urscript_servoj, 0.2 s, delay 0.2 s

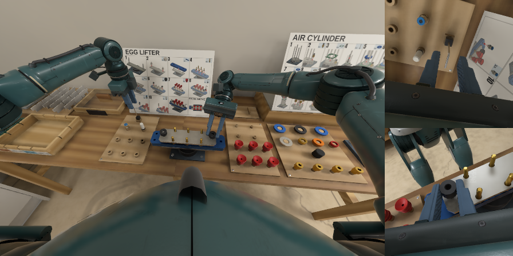R joints 90 21 -110 68 152 -100 61, 390 -73 104, -81 30 -50, 34 94 0, 23. L joints 87 40 -83 75 86 -94 -60, 557 261 107, 0 0 -100, 100 -7 0, 29. Torso joints 318. Base. Head 0 49. Camera 107 0 455, 66 0 -75, 0 -100 0
servoj([1.5777, 0.3729, -1.9263, 1.1904, 2.6449, -1.7532, 1.0693]) # right
rq_move(201) # right
servoj([1.5135, 0.7048, -1.4437, 1.3165, 1.5029, -1.6439, -1.0391]) # left
rq_move(189) # left
set_torso([0.318])
set_base([0.000, 0.000, 0.0000])
set_head([-0.0022, 0.8503])

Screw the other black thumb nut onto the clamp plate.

servoj([1.5787, 0.3758, -1.9267, 1.1979, 2.6371, -1.7436, 1.0675]) # right
rq_move(166) # right
set_base([0.000, 0.000, 0.0001])
